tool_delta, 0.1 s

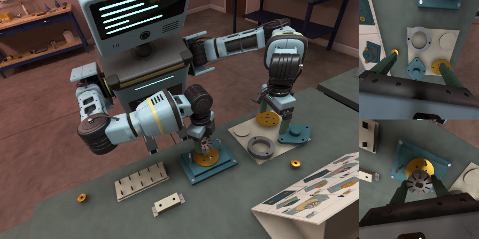R -4 564 476, 0 100 0, 52 0 85, 60. L 247 514 508, 0 100 0, -21 0 98, 110. Base. Camera 676, -11 67 74, 99 16 0

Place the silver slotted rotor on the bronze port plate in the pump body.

R499502508500500500490 L500500500500500500500
